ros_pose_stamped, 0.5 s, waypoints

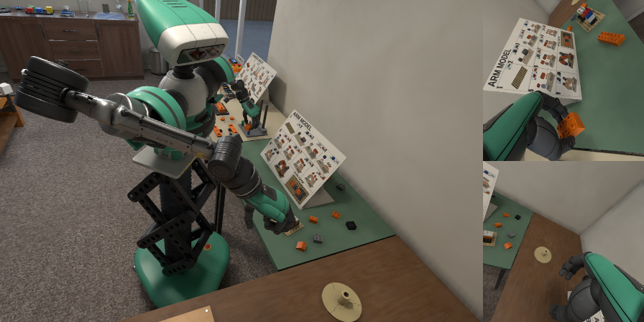R 423 -360 391, 0 0 -100, 94 35 0, 50, tips 15 14 124, 24 79 125, 7 79 125, -10 41 66, -21 39 59. L 142 490 132, 5 20 -98, -92 39 3, 25, tips 16 -26 124, 24 -66 125, 7 -66 125, -10 -43 56, -22 -42 51. Base. Camera 460 -786 884, -20 77 -60, 94 34 11
right_pose: {position: {x: 0.4226, y: -0.3601, z: 0.3911}, orientation: {x: -0.572, y: -0.820, z: 0.000, w: 0.001}}
right_gripper: {position: 0.0500}
right_thumb: {thumb_x: 0.0149, thumb_y: 0.0143, thumb_z: 0.1244}
right_index: {index_x: 0.0237, index_y: 0.0792, index_z: 0.1255}
right_middle: {middle_x: 0.0067, middle_y: 0.0793, middle_z: 0.1249}
right_ring: {ring_x: -0.0101, ring_y: 0.0407, ring_z: 0.0655}
right_little: {little_x: -0.0210, little_y: 0.0387, little_z: 0.0594}
left_pose: {position: {x: 0.1422, y: 0.4895, z: 0.1324}, orientation: {x: -0.547, y: 0.830, z: 0.071, w: 0.080}}
left_gripper: {position: 0.0255}
left_thumb: {thumb_x: 0.0157, thumb_y: -0.0257, thumb_z: 0.1241}
left_index: {index_x: 0.0242, index_y: -0.0664, index_z: 0.1250}
left_middle: {middle_x: 0.0069, middle_y: -0.0659, middle_z: 0.1254}
left_ring: {ring_x: -0.0103, ring_y: -0.0426, ring_z: 0.0559}
left_little: {little_x: -0.0219, little_y: -0.0416, little_z: 0.0511}
base: {forward: 0.0000, left: 0.0000, turn_left: 0.000}

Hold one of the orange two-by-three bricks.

right_pose: {position: {x: 0.4225, y: -0.3603, z: 0.3908}, orientation: {x: -0.572, y: -0.821, z: 0.000, w: 0.001}}
right_gripper: {position: 0.0499}
right_thumb: {thumb_x: 0.0146, thumb_y: 0.0137, thumb_z: 0.1244}
right_index: {index_x: 0.0237, index_y: 0.0789, index_z: 0.1254}
right_middle: {middle_x: 0.0067, middle_y: 0.0789, middle_z: 0.1248}
right_ring: {ring_x: -0.0101, ring_y: 0.0407, ring_z: 0.0649}
right_little: {little_x: -0.0205, little_y: 0.0386, little_z: 0.0592}
left_pose: {position: {x: 0.1421, y: 0.4891, z: 0.1326}, orientation: {x: -0.547, y: 0.831, z: 0.070, w: 0.076}}
left_gripper: {position: 0.0113}
left_thumb: {thumb_x: 0.0192, thumb_y: -0.0564, thumb_z: 0.1123}
left_index: {index_x: 0.0221, index_y: -0.0518, index_z: 0.1201}
left_middle: {middle_x: 0.0058, middle_y: -0.0500, middle_z: 0.1192}
left_ring: {ring_x: -0.0104, ring_y: -0.0430, ring_z: 0.0554}
left_little: {little_x: -0.0212, little_y: -0.0407, little_z: 0.0520}
base: {forward: -0.0015, left: -0.0119, turn_left: 0.128}
